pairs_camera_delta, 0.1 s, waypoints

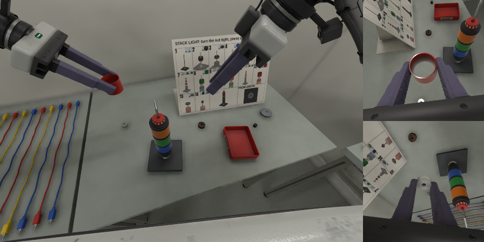R 84 -94 358, -41 44 80, -35 73 -58, 26. L -197 -108 386, 69 32 64, 20 77 -60, 49. Base. Head -5 52. Camera 485, 0 -61 -79

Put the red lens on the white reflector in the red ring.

R: position x=-29 y=-2 z=-32 rotation rx=+0.0 ry=-0.3 rz=-0.5 grip=-4 | L: position x=-1 y=+1 z=+0 grip=-3 | head pan=+1.0 tilt=+0.2
